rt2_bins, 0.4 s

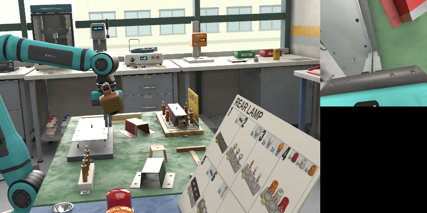R 410 -4 76, -1 -1 -100, 96 29 -2, 2. Camera 869 -1365 442, -18 96 -21, 98 18 -4

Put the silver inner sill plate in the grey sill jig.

0 127 128 120 128 128 128 255
